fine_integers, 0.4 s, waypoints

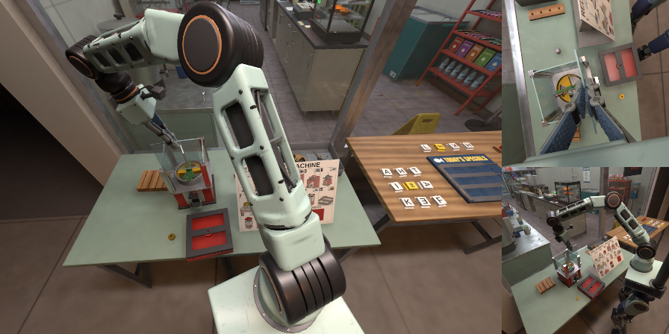R 526 149 401, -7 -33 -94, -98 20 1, 2. Base. Camera -8 104 824, 60 -26 -75, -40 -92 0
52635,14857,40138,18048,-22133,3062,165,0,0,0

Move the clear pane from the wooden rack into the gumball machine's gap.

52594,14814,33644,18041,-22112,3049,0,4,-16,0
